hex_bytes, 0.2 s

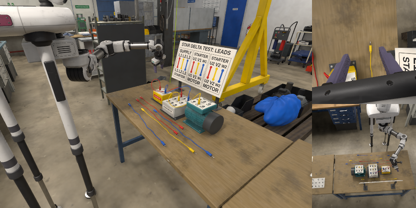R 19 394 1338, 1 90 43, 72 -30 62, 61. Base. Camera 610, 0 47 88, 100 1 0

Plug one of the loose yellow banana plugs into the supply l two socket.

7E08969C4815941A6F729800800800
